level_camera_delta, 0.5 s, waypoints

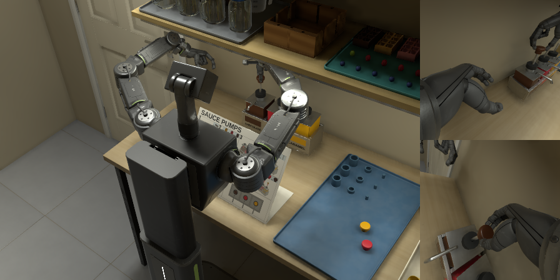R 142 1120 1656, -1 100 2, 5 -2 100, 28, tips 12 17 104, 19 57 105, 5 58 106, -8 36 46, -18 36 42. L -82 1148 1778, 39 76 -51, -80 0 -60, 49, tips 13 -8 104, 20 -70 106, 5 -70 106, -8 -34 55, -18 -33 50. Base. Camera 1391, -4 66 75, 100 6 0

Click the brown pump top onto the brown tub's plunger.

R501510500500500500485t501518495i499490497m500492497r500499500l500500500 L500500500500500500499t500501500i500500500m500500500l500500500 B500500500
